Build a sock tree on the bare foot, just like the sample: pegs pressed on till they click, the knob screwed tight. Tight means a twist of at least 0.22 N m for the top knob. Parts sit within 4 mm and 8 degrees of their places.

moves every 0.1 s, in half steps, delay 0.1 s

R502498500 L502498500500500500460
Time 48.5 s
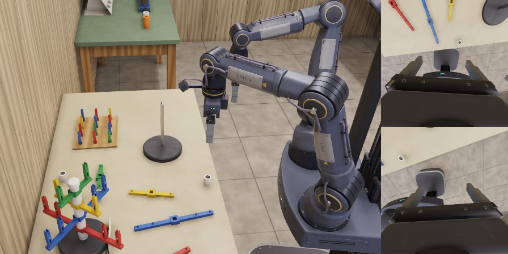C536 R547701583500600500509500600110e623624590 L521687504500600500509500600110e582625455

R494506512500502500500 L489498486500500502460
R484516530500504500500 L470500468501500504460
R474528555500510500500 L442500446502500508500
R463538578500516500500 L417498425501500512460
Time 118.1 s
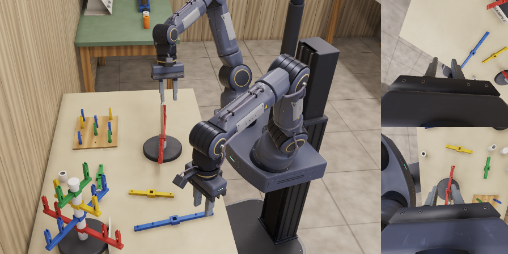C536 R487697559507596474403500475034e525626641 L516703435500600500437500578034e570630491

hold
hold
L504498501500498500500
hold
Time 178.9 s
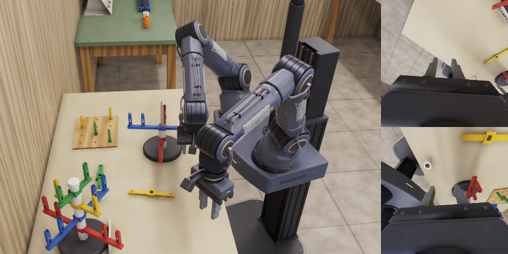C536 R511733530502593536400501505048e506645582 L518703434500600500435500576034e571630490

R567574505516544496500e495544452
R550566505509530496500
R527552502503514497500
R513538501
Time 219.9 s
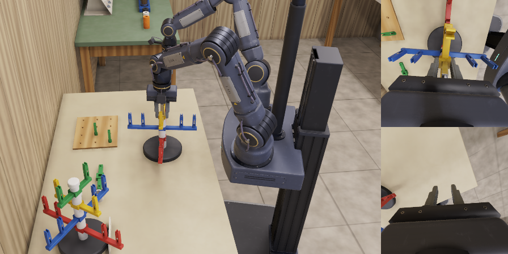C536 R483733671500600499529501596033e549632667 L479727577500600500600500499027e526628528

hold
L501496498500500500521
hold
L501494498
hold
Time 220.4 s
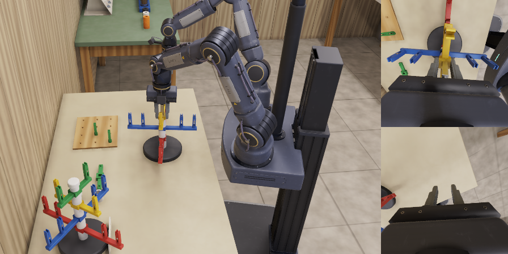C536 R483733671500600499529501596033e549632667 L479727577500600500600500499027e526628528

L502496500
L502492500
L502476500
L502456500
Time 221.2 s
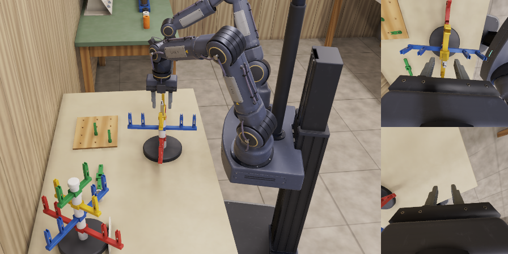C536 R483733671500600499529501596033e549632667 L479713577500600501600500499048e531626524

L445472424500480500500
L435492406500472500500
L429500399500464500500
L426500396500458500497
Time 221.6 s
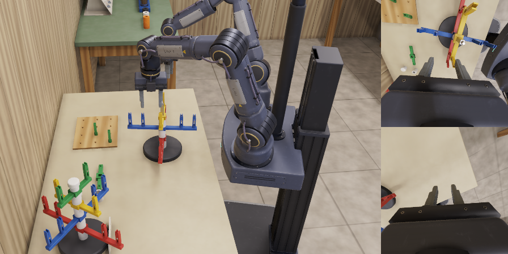C536 R483733671500600499529501596033e549632667 L469706562500600501599500513054e532627520

L425502400500454500500
L424506403498452500500
L426516404498450500500
L429530408499450502500
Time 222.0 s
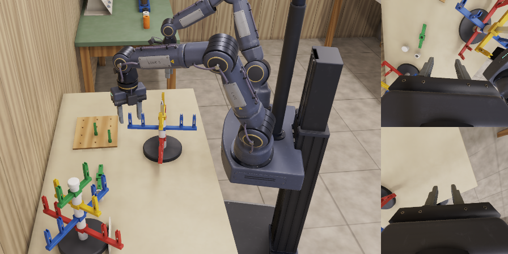C536 R483733671500600499529501596033e549632667 L452707540500600501589499546053e525630518

L437552416499450502500
L446572426500452502500
L457590438500454502500
L464604443500456500500
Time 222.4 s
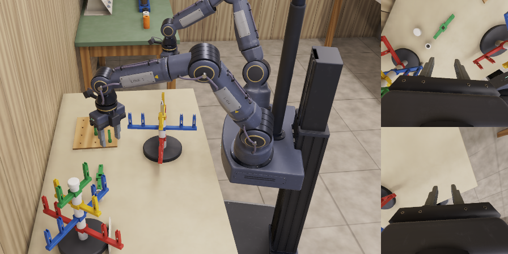C536 R483733671500600499529501596033e549632667 L437718521500600500566500575051e513638517

L468606450500462500500
L468600458499468502500
L476584469499478502500
L486570476500486500500
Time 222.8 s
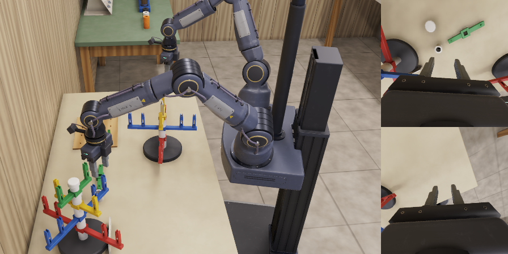C536 R483733671500600499529501596033e549632667 L429744509500600500538500592051e498653515

L493550489500494502500
L499534496
L502518500
L502504500500500500500
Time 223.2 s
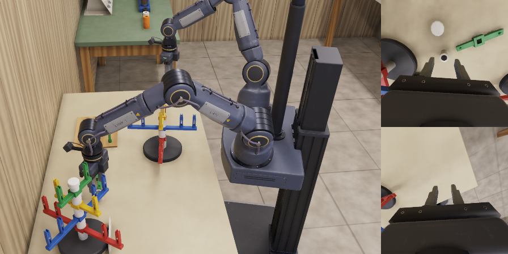C536 R483733671500600499529501596033e549632667 L427753506500600500534500594051e496657514

hold
L502498501
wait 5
L500498502
hold
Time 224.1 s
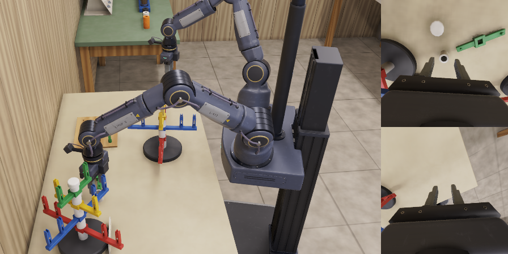C536 R483733671500600499529501596033e549632667 L427754506500600500534500594051e495657514

hold
hold
L503520497
L505542495
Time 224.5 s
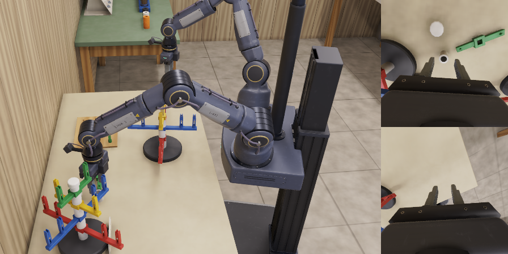C536 R483733671500600499529501596033e549632667 L427755507500600500534500594051e495657514

L503544495
L502534500500500500460
L502520501500500500460
L502506501500500500460
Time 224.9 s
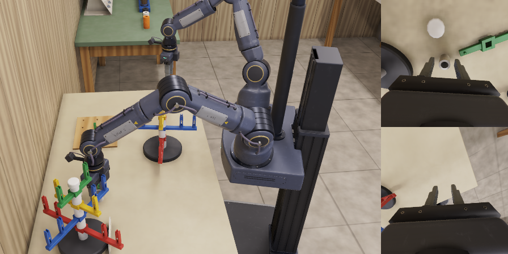C536 R483733671500600499529501596033e549632667 L427764506500600500534500594051e493661513

hold
L502498500500500500461
hold
hold
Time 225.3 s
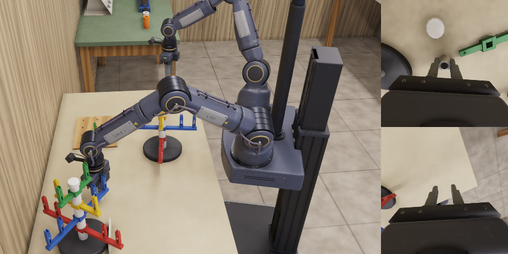C536 R483733671500600499529501596033e549632667 L427764506500600500534500594026e492662514

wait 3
L502476501
L508452508
L538432549500496500500
L569424593500492500500
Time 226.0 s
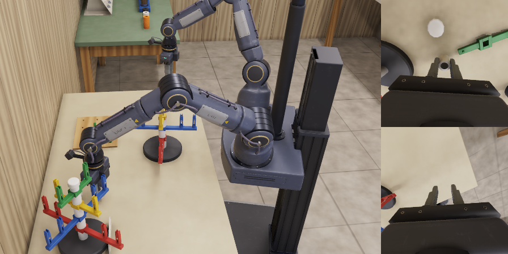C536 R482733671500600500529501596033e549632667 L428759507500600500534500594026e494659514

L573422600498492500500
L567424595500490500500
L562430588501490498500
L562428588501488498500
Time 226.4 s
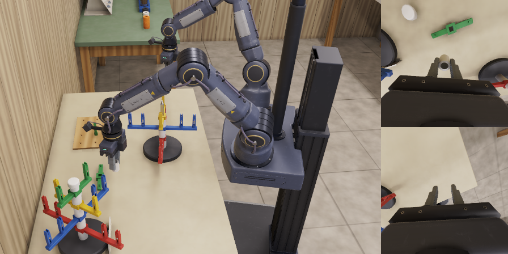C536 R483733671500600499529501596033e549632667 L443741529499600500527500596026e511638523

L560428591500488500500
L558430589500488500500
L558428589500488498500
L559428587500490498500
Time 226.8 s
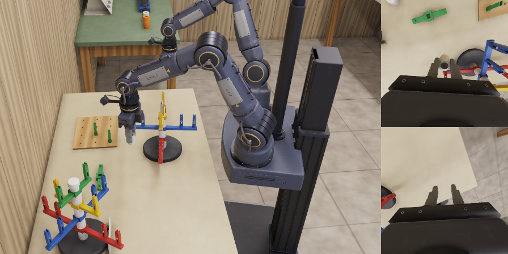C536 R483733671500600499529501596033e549632667 L455727547499600500520501598026e521631527

L561426586502490500500
L563424584502490500500e547478516
L559430577500492498500
L551442568500494498500
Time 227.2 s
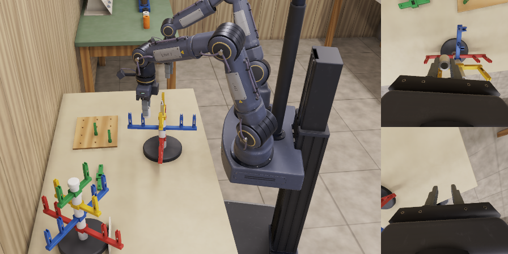C536 R483733671500600499529501596033e549632667 L468711566499600500512500599026e532625530

L536458549
L523474529
L511488514
hold
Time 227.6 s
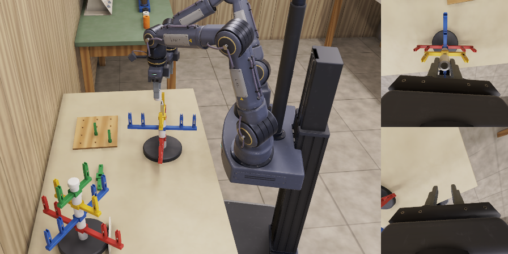C536 R483733671500600499529501596033e549632667 L476702578500600499509501600026e537623532

hold
hold
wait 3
L503500495
hold
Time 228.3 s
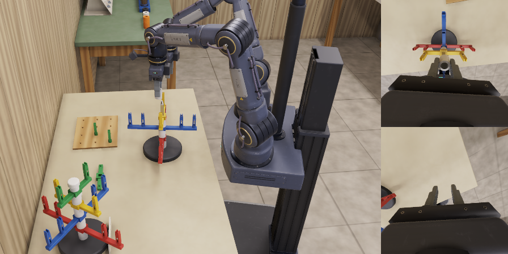C536 R483733671500600499529501596033e549632667 L476701578500600500509500600026e537623533

hold
hold
L514508497500500502500
L523518495
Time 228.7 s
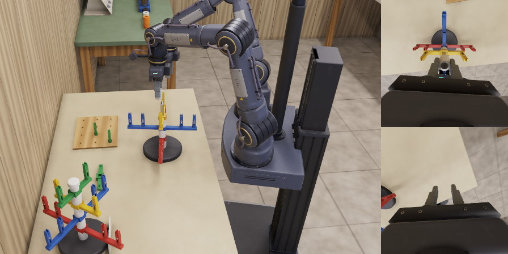C536 R483733671500600499529501596033e549632667 L476702578500600500509500600026e537623532

L521522493
L511522493
L503518497
L502514500
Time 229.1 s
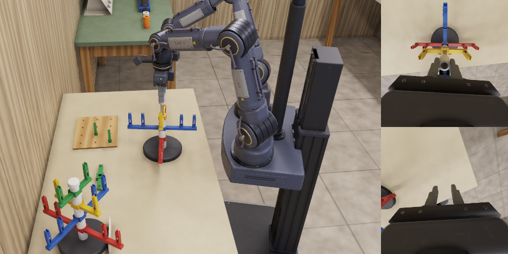C536 R483733671500600499529501596033e549632667 L480707577499600500509500600026e539623531

L502510500
L501510498
hold
hold
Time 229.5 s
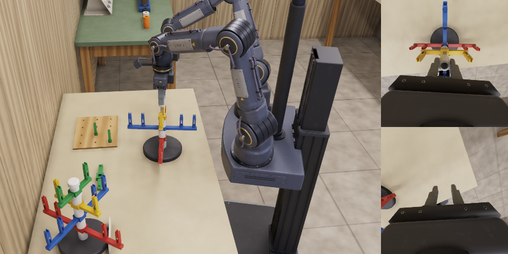C536 R483733671500600499529501596033e549632667 L479709577499600500509500600026e538623531

hold
L501520498
L500540498
L500542498
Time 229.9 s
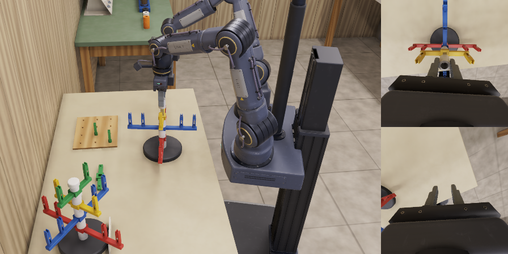C536 R483733671500600499529501596033e549632667 L479712577499600500509500600026e537623532

L501534498
L501524498
L501516498
L500508500
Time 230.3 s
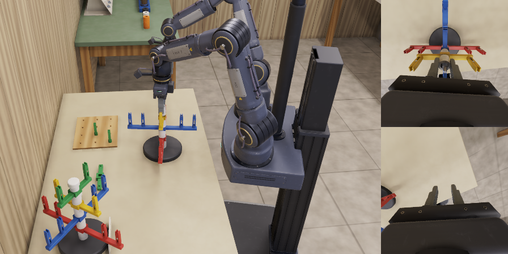C536 R483733671500600499529501596033e549632667 L479720577499600500509500600026e535624534

hold
L501500498
hold
L501500498500500500524
L502498500
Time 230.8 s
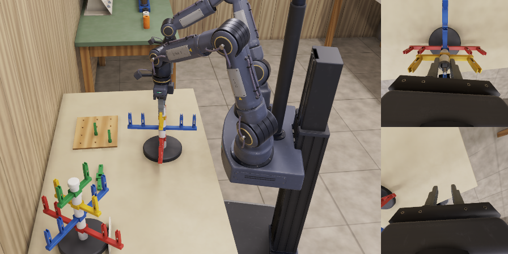C536 R483733671500600499529501596033e549632667 L479720577500600500509500600026e534624534

L502496500
L502496500500500502500
L501496498
L501496498
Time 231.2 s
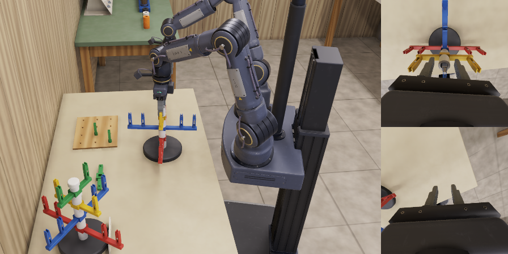C536 R483733671500600499529501596033e549632667 L479720577499600500509500600050e534624534

L501492498500500500483
L502474500
L496456501
L467452508500498500500
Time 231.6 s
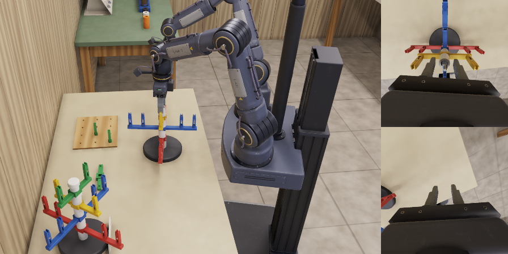C536 R483733671500600499529501596033e549632667 L479716577499600500509500600038e535624533

L431458514500496500500
L399476517500494500500
L379492520500490500500
L377512520500488500500
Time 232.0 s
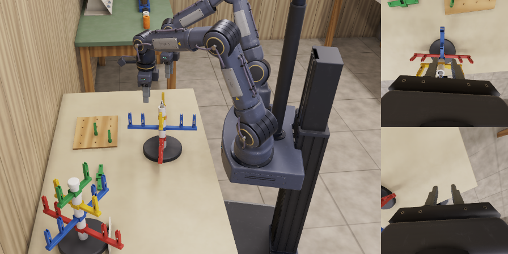C536 R483733671500600499529501596033e549632667 L462708581499600500505500600033e528627539

L379530520500486500500
L391558517500486500500
L407582516500488502500
L427602513500488502500
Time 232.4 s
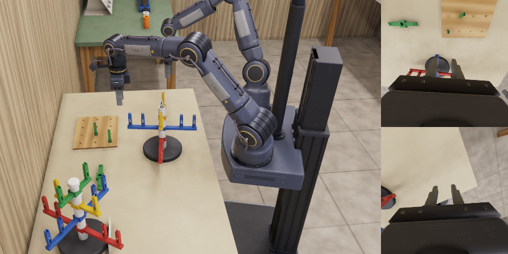C536 R482733671500600499529501596033e549632667 L436718585501600499495501600033e508642551

L445610511502488501500
L463598507502492501500
L476578504500496502500
L490558502
